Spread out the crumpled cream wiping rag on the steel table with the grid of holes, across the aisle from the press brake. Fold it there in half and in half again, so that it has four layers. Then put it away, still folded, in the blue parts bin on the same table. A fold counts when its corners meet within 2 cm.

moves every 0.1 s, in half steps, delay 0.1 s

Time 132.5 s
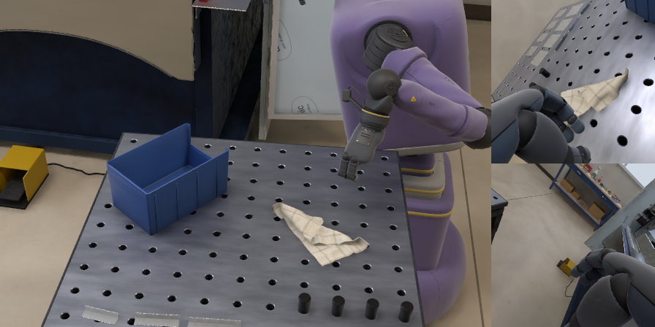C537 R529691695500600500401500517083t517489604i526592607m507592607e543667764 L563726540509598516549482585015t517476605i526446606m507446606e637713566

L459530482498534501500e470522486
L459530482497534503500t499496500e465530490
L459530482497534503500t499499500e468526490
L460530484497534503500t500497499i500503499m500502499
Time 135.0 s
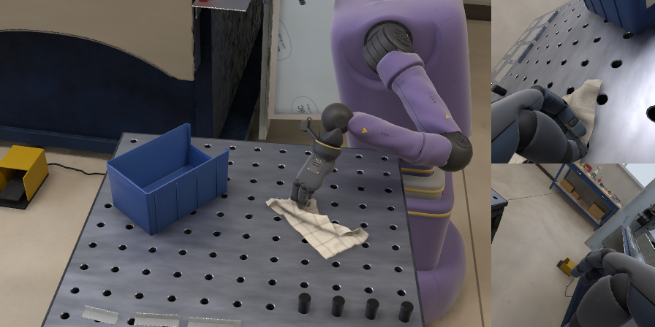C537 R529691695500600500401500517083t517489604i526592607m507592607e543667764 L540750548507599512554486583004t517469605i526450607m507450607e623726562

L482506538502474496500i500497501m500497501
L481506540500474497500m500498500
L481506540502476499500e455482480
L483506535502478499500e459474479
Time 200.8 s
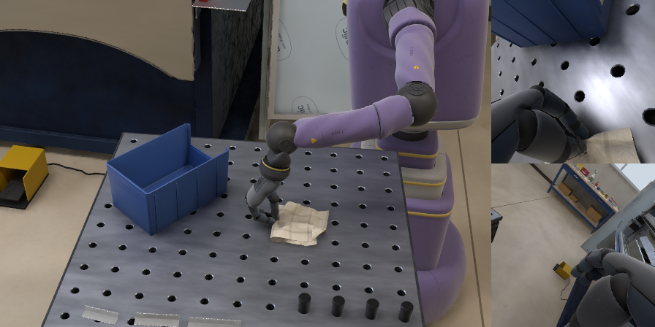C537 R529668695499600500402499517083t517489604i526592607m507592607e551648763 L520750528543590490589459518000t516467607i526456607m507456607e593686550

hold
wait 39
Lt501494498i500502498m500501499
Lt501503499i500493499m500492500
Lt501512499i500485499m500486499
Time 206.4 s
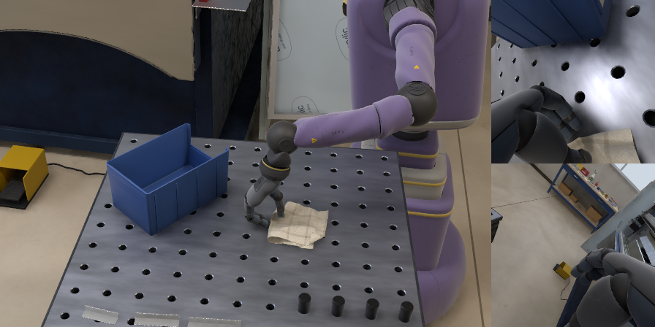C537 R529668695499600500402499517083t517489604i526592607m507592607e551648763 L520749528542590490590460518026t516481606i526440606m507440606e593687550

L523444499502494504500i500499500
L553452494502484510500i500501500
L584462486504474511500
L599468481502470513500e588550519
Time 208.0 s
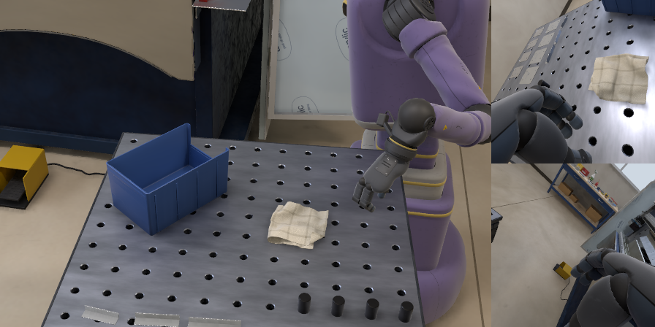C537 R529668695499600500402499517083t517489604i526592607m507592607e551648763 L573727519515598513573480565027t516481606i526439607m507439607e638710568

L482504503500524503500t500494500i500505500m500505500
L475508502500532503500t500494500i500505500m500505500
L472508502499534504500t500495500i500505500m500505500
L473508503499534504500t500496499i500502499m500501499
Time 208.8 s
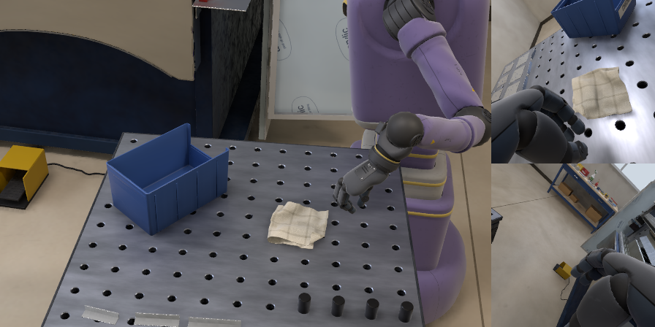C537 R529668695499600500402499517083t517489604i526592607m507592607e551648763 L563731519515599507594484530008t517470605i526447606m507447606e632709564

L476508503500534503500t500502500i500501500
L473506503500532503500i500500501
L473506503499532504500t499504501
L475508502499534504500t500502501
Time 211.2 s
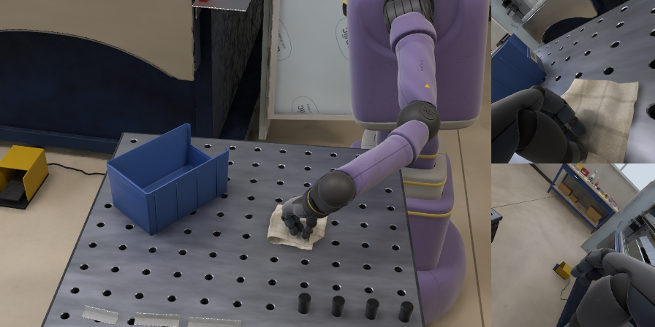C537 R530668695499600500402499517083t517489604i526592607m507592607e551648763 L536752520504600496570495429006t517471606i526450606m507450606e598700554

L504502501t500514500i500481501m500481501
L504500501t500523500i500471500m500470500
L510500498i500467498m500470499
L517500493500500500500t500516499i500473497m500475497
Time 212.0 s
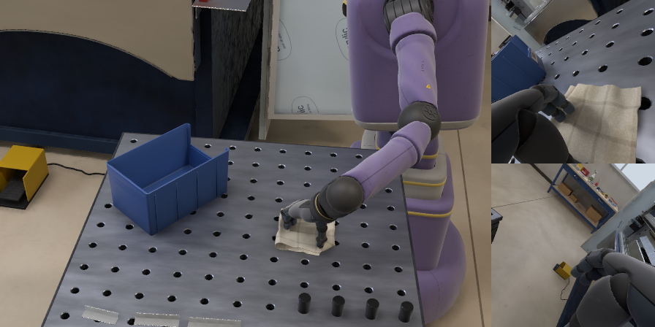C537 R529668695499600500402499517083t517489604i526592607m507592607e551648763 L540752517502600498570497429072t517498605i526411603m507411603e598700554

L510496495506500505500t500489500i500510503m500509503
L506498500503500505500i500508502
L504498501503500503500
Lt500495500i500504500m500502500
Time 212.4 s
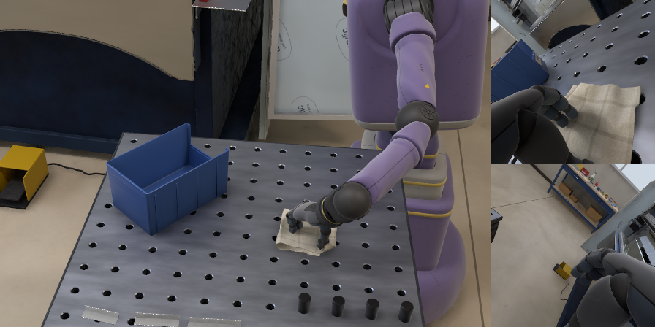C537 R529668695499600500402499517083t517489604i526592607m507592607e551648763 L541752515498600501570502429055t517490605i526420606m507420606e597700554

L502500501502500501500t500496500i500504500m500502500
Li500503500
Lm500501500
hold
Lt500500501
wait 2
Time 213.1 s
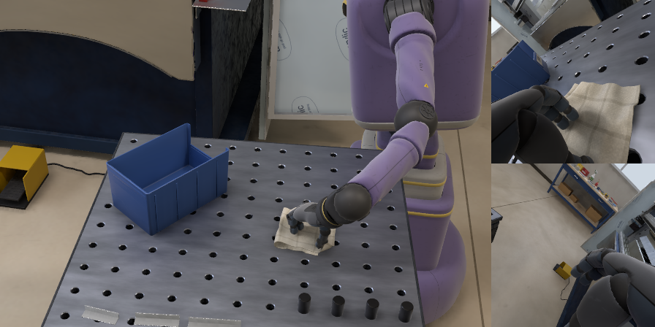C537 R529668695499600500402499517083t517489604i526592607m507592607e551648763 L541751515498600502570503429048t516487605i526424606m507424606e596700554

hold
L506500502494500495500t500501500i500499500
L508500499488500489500t500506501i500497500m500497500
L510500495492500491500t500515500i500492500m500492500
L512500492t500518500i500491500m500491500
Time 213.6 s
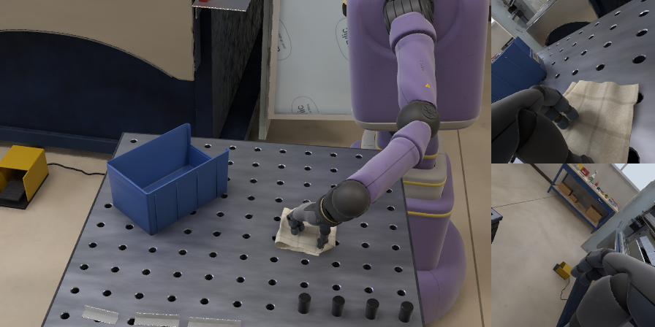C537 R529668695499600500402499517083t517489604i526592607m507592607e551648763 L541752515502600498570497429050t516488606i526423606m507423606e598700553

L512502492500498500500t501517499i500492500m500492500
L510502495t501516497i500492500m500492500
L507502498503500503500t500509498i500494500m500494500
L504502501505500504500t500501500
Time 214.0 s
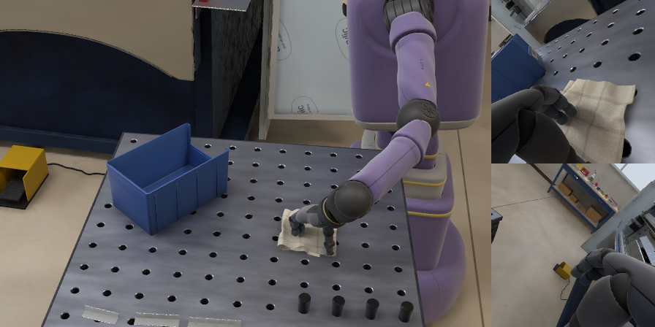C537 R530668695499600500401499517083t517489604i526592607m507592607e551648763 L543752513503600498570496429077t517506606i526414606m507414606e597699553

L503502503503500505500
L504500501503500505500t500495501i500502500m500501500
L504500501503500503500t500492502i500505501m500503501
Lt500493502
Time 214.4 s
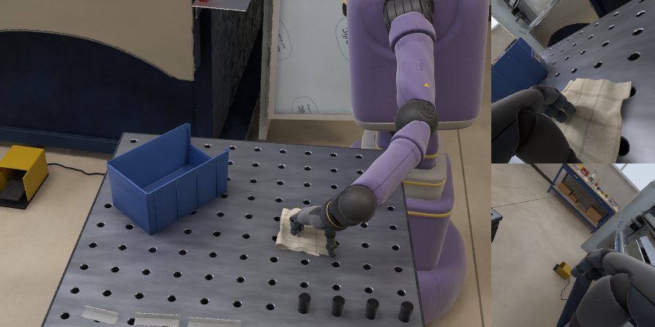C537 R529668695499600500402499517083t517489604i526592607m507592607e551648763 L543752513499600501570501429082t517508605i526411607m507411607e596699553

Lm500502500
Li500502500
Lt500495501
hold
Li500501500
hold
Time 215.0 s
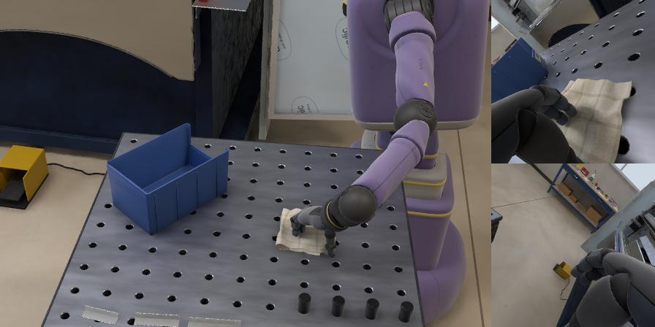C537 R529668695499600500402499517083t517489604i526592607m507592607e551648763 L543752513499600501570501429075t517505606i526415607m507415607e596699553

hold
L505474504t500498501i500500499
L506448502i500499500
L511442494502492501500t500503499i500498500m500498500
L519448485502482501500
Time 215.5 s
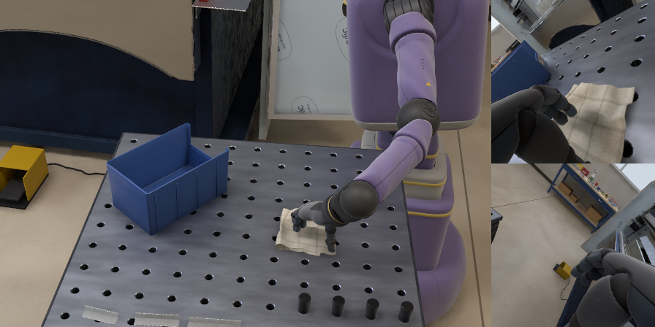C537 R529668695499600500401499517083t517489604i526592607m507592607e551648763 L544747513499600501570501429073t517503606i526415607m507415607e598697553

L527456476500474500500
L532464467501468498500
L535466464501464498500
L535466464498464499500e528486495
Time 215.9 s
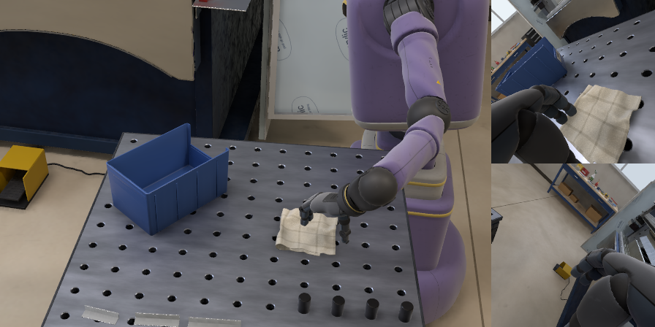C537 R530668695499600500401499517083t517489604i526592607m507592607e551648763 L549738507499600501582502443077t516506605i526413607m507413607e603696552

L535466464498466499500e524486497
L535466464500466500500e515490498
L533468462500466500500e514490499
L530470465498468499500
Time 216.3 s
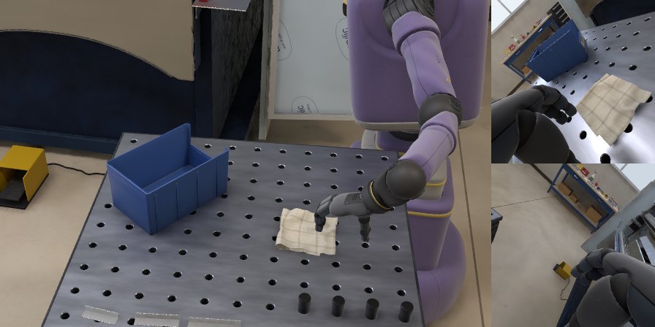C537 R529668695499600500402499517083t517489604i526592607m507592607e551648763 L556731498499600501595501468078t516506605i526413607m507413607e608694552

L520480480498480499500
hold
hold
L502496501500500500500
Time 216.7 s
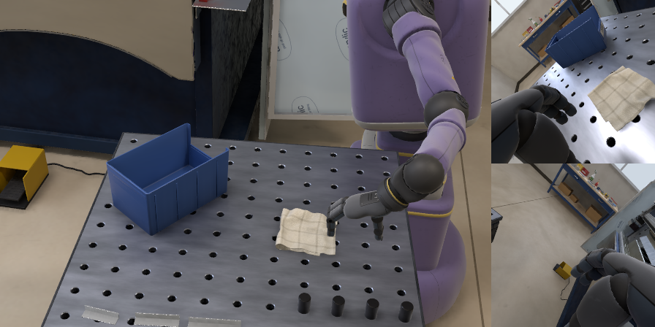C537 R529668695499600500402499517083t517489604i526592607m507592607e551648763 L560727493500600500598500483078t516506605i526413607m507413607e611692552

hold
L503496503
hold
L499500507t500493500i500505499m500505499
L471512533t500487500i500511499m500511499
L443524562t500488500i500511500m500511500
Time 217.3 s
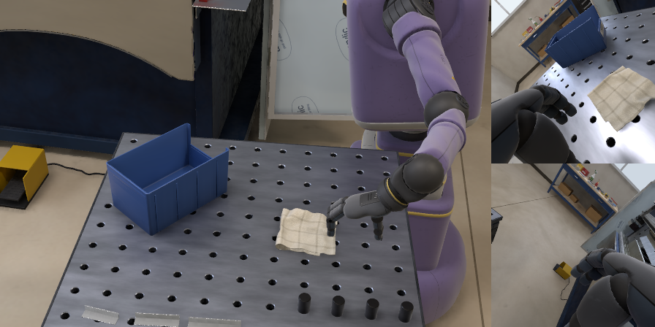C537 R529668695499600500401499517083t517489604i526592607m507592607e551648763 L560727494500600500598500483075t517505606i526414607m507414607e611693552

L430530574500502500500t500489500i500512500m500512500
L428532575t500487500i500512500m500512500
L428534575t500487500i500512500m500512500
L431534575t500489500i500512500m500512500e495518506
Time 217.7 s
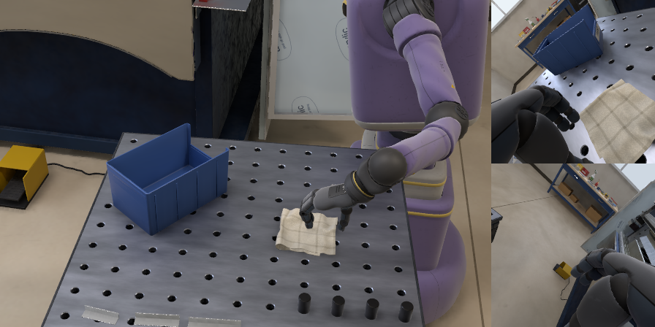C537 R529668695499600500402499517083t517489604i526592607m507592607e551648763 L545734508500600500598500482045t517490606i526429606m507429606e614701555

L436534569500502500500t500500499i500501500m500501500e489512504
L450538557t500497499i500503499m500501499
L468544536t500498500i500504500m500504500
L487548515502500501500i500505500m500505500
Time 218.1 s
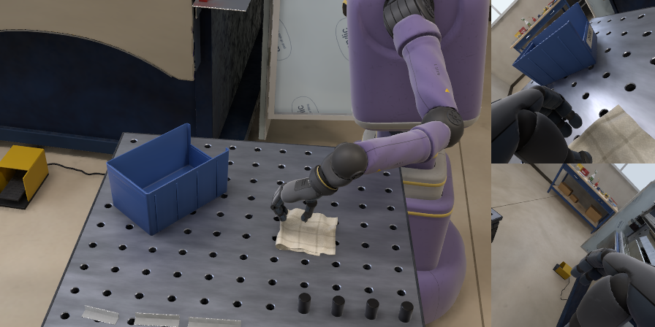C537 R529668695499600500402499517083t517489604i526592607m507592607e551648763 L531743522501600499598499481030t517482605i526437606m507437606e612705556

L499542504t500497500
L502530501t500497500i500502500
L503514500t500501500i500499500
Lt500497500i500502500m500501500
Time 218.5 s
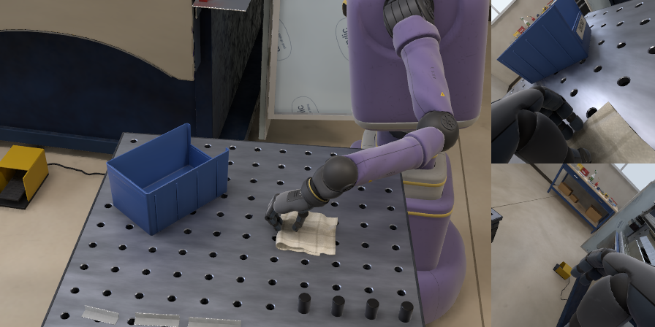C537 R530668695499600500402499517083t517489604i526592607m507592607e551648763 L529752524500600500598500481021t517478605i526442606m507442606e611708558

Lt501496499i500503499
hold
Lm500501500
Li500502499
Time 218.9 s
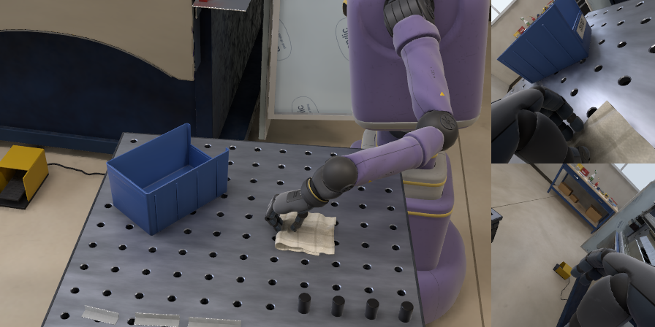C537 R529668695499600500401499517083t517489604i526592607m507592607e551648763 L529752524500600500598500481017t517476605i526443606m507443606e610708558

hold
Li500502500
hold
L506504502t500498500m500501500
L506502502i500502499
L504500501t500497500i500503499
L504500501
hold
L504498501i500502500m500500501
hold
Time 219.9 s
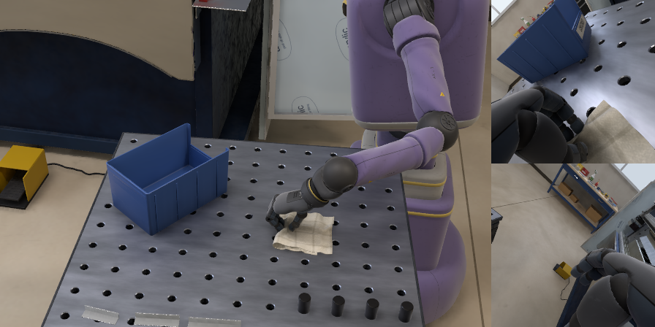C537 R529668695499600500402499517083t517489604i526592607m507592607e551648763 L529752524500600500598500481009t517471604i526447606m507447606e610708558

Lt500499500
Li500503499m500501500
Lt500498500
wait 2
L503496503
Lt500499500
hold
Li500502500m500500501
hold
Lt500499500
Li500503499m500501500
hold
L502494501t500499500
L504478501
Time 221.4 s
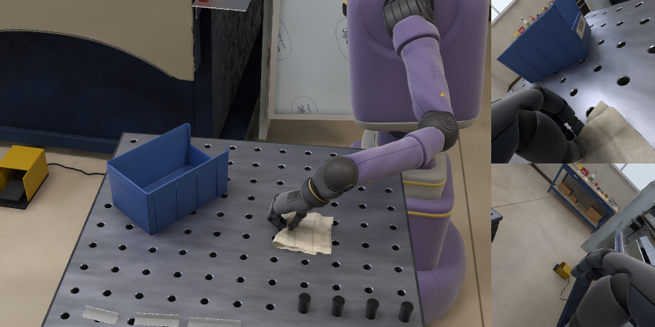C537 R529668695499600500402499517083t517489604i526592607m507592607e551648763 L529752524500600500598500481003t517468604i526450606m507450606e611708558

L507458501
L510450501498500499500
L511450499498500496500
L516448500499500492500
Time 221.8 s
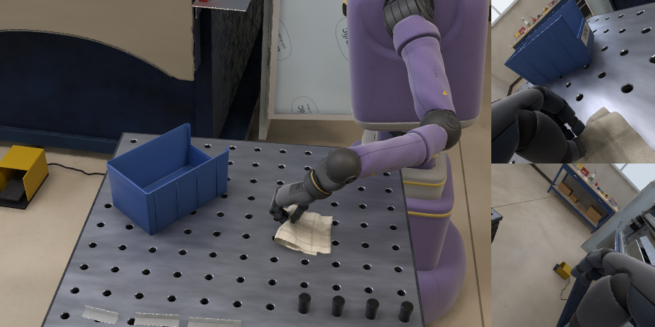C537 R529668695499600500402499517083t517489604i526592607m507592607e551648763 L530745524501600500598499481002t517468604i526451605m507451605e612707557

L520446499499500489500
L524446497498500487500i500501500
L524450497496502486500
L516468500
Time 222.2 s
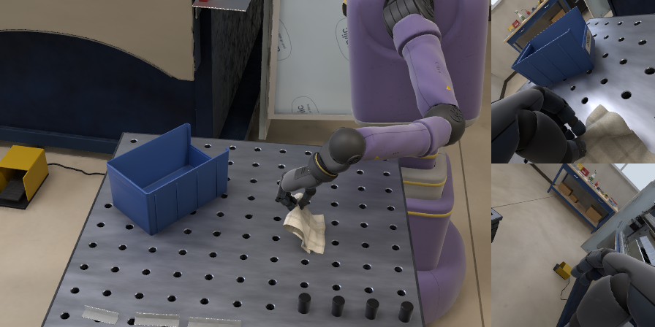C537 R529668695499600500402499517083t517489604i526592607m507592607e551648763 L534734523508600499598492481002t517468604i526451605m507451605e612702555

Le503488497
hold
hold
hold
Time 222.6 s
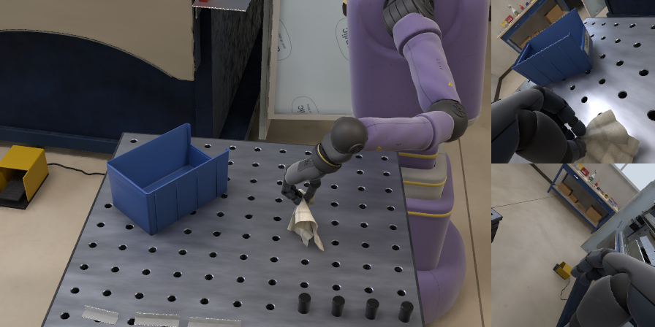C537 R529668695499600500402499517083t517489604i526592607m507592607e551648763 L536731523512599498597488481002t517468604i526451606m507451606e613699554

hold
hold
hold
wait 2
L487498502498498487500
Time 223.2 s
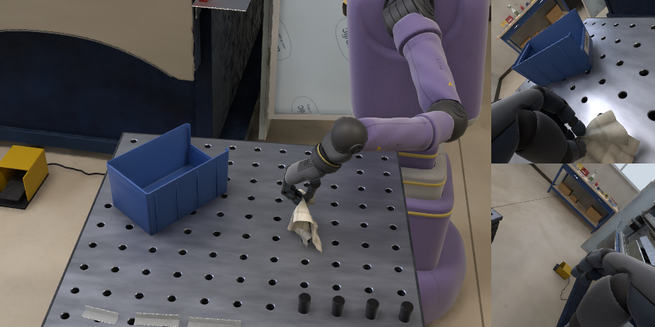C537 R529668695499600500402499517083t517489604i526592607m507592607e551648763 L536731523512599498597488481002t517468604i526451606m507451606e613699554

L469500505496496475500
L462502507494494468500
L465502506494494468500
L466502505495496469500
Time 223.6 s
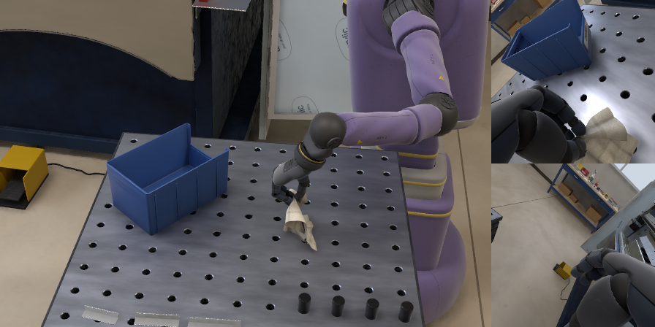C537 R529668695499600500402499517083t517489604i526592607m507592607e551648763 L530731523527596496595472484002t517468604i526451606m507451606e604692551

L469500505495496472500
L482498503496498483500
L496496502
hold
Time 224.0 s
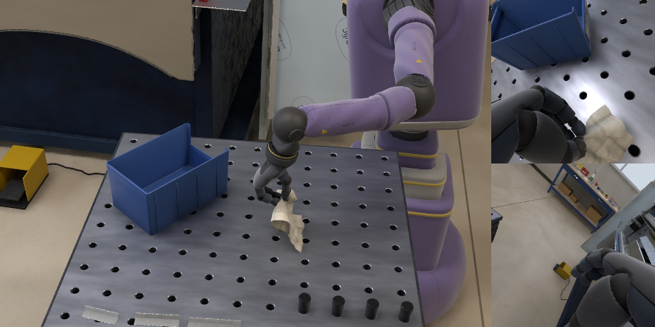C537 R529668695499600500401499517083t517489604i526592607m507592607e551648763 L524732524546589494588454487002t517468604i526451606m507451606e591681550

L503496503499500502500
hold
hold
hold
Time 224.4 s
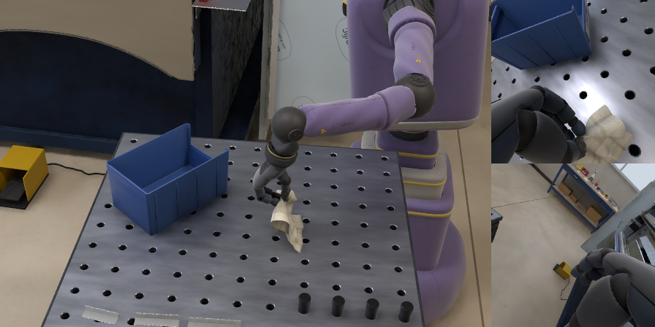C537 R529668695499600500402499517083t517489604i526592607m507592607e551648763 L524732524546589493588454487002t517468604i526451606m507451606e591681550

hold
L473508506
L445524511
L438532510500498500500
L445538508
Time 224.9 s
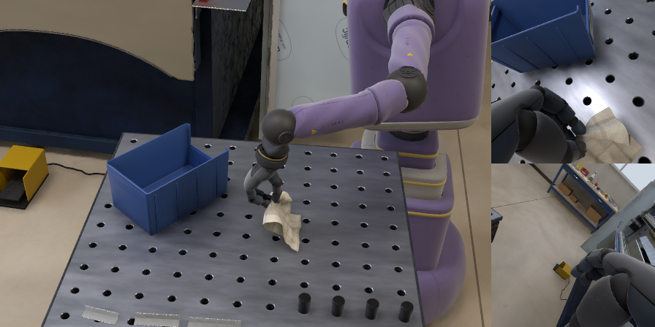C537 R529668695499600500402499517083t517489604i526592607m507592607e551648763 L518735525546589493588454487001t517468604i526451606m507451606e584676551

L452540506
L457540507
L469528508
L481516507e459508525
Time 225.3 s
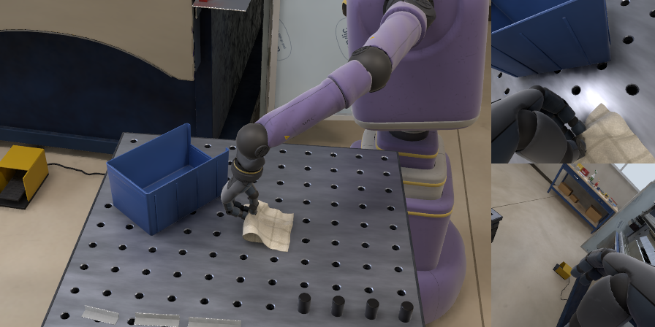C537 R529668695499600500402499517083t517489604i526592607m507592607e551648763 L507744525546588494587453487001t517467604i526451606m507451606e566670558

L489514509502500501500e460504524
L491514511e455498530
L490506505499500502500e452496533
L490494499e465500528
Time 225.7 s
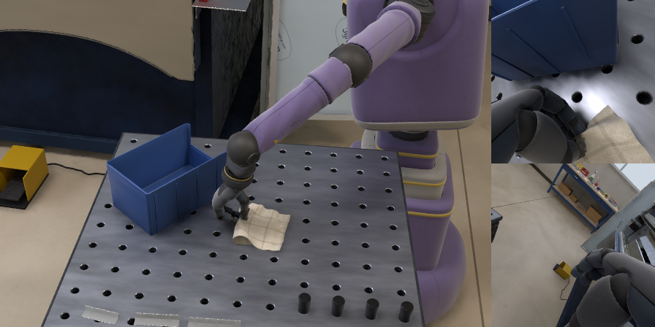C537 R530668695499600500402499517083t517489604i526592607m507592607e551648763 L503749527546588494587453487001t517467604i526451606m507451606e557670563

L497492500499498502500
hold
hold
L505496504
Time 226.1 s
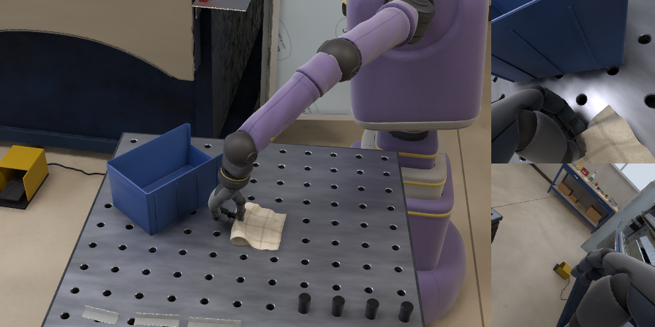C537 R529668695499600500401499517083t517489604i526592607m507592607e551648763 L501749526546589494588454488001t517467604i526451606m507451606e553670566

Lt500503501i500499500m500497501
Lt500508501i500493501m500492501
Lt500512501i500489501m500489501
Lt500511501
Li500495500m500495500
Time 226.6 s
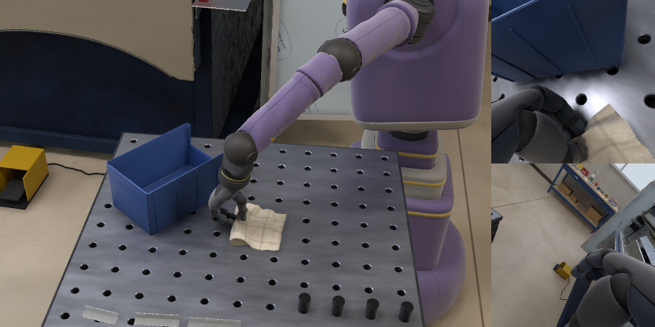C537 R529668695499600500401499517083t517489604i526592607m507592607e551648763 L501749526546589494588454488010t517472605i526446606m507446606e553669566

hold
Lt500501500i500499500m500499500
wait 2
L503492503
L504472501
